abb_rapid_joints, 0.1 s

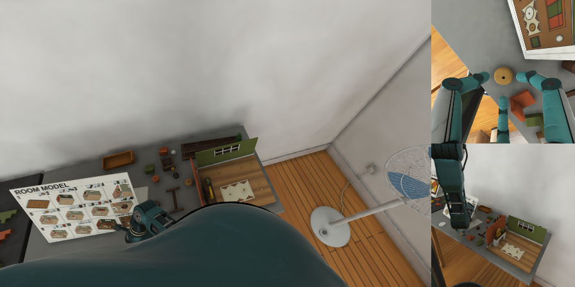R joints -69 2 82 41 -81 92, 126 319 43, 0 1 -100, 88 -48 -1, 56, tips 0 -37 152, 32 18 152, -31 18 152. Torso joints 839. Base. Camera 99 17 922, 54 13 -83, 24 -97 0
MoveAbsJ [-68.9,2.0,82.4,40.5,-80.5,92.1], vmax, fine, tool0;
g_MoveTo 56.3;
Set_thumb [0.0,-36.9,152.4];
Set_index [31.5,18.2,152.4];
Set_middle [-31.2,18.0,152.2];
Set_torso [839.4];
Set_base [0.0,0.0,0.0];

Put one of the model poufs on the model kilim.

MoveAbsJ [-68.8,2.3,80.8,40.7,-79.7,91.1], vmax, fine, tool0;
g_MoveTo 57.2;
Set_thumb [0.0,-36.8,152.4];
Set_index [31.7,18.6,152.5];
Set_middle [-31.4,18.4,152.3];
